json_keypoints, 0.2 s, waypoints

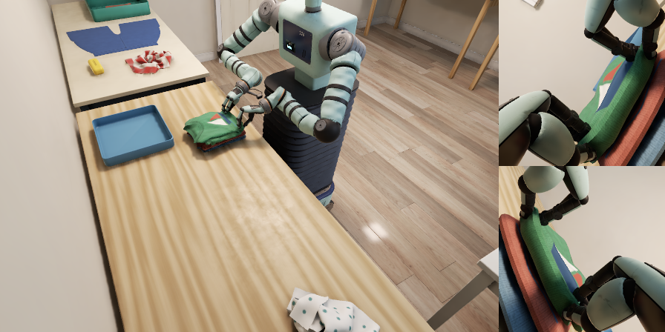R 415 -53 67, 57 -2 -82, 76 40 52, 0, tips 16 26 104, 18 39 105, 4 37 104. L 414 69 69, 57 3 -82, -80 27 -54, 2, tips 7 -24 103, 18 -37 104, 3 -41 107. Base. Camera 946 981 851, -39 -61 -69, -85 53 1
{"right": {"points": [346.7, -51.0, 165.7, 407.6, -57.4, 62.0, 422.7, -49.4, 72.4], "thumb": [15.5, 25.7, 103.9], "index": [18.0, 39.2, 104.5], "middle": [3.7, 36.6, 104.5]}, "left": {"points": [345.5, 65.4, 167.1, 405.3, 71.7, 62.6, 422.6, 65.8, 74.5], "thumb": [6.8, -24.4, 103.5], "index": [17.7, -37.0, 103.7], "middle": [3.4, -40.6, 106.7]}, "base": [0.0, 0.0, 0.000]}

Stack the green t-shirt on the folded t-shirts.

{"right": {"points": [348.2, -50.3, 167.3, 409.0, -56.7, 63.6, 424.2, -48.6, 73.9], "thumb": [16.5, 56.7, 89.9], "index": [15.0, 23.2, 94.5], "middle": [3.7, 32.6, 100.5]}, "left": {"points": [347.2, 66.2, 167.8, 407.3, 72.3, 63.7, 423.4, 66.8, 74.6], "thumb": [15.8, -57.4, 89.5], "index": [15.7, -23.0, 94.7], "middle": [4.4, -32.6, 99.7]}, "base": [0.0, -0.1, 0.000]}
